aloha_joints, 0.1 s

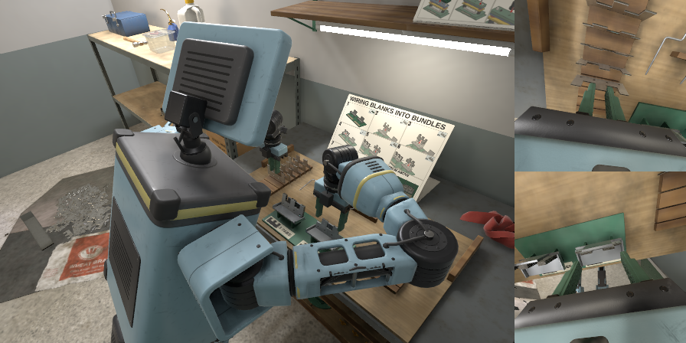R joints 116 36 -88 114 -80 94 -108, 409 -131 125, -12 -1 -99, 12 -99 -1, 71. L joints 115 50 -94 112 90 -86 68, 466 229 84, 0 -1 -100, 11 -99 1, 19. Torso joints 431. Base. Camera -71 -578 800, 39 70 -60, 83 -55 -10
[2.014, 0.867, -1.643, 1.947, 1.570, -1.509, 1.188, 0.17, 2.031, 0.632, -1.538, 1.997, -1.398, 1.640, -1.888, 0.65, 0.431, 0.000, 0.000, 0.000]

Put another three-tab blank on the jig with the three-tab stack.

[2.102, 0.844, -1.607, 1.951, 1.669, -1.585, 1.215, 0.00, 2.067, 0.680, -1.512, 1.976, -1.380, 1.683, -1.951, 0.65, 0.429, 0.000, 0.000, 0.000]
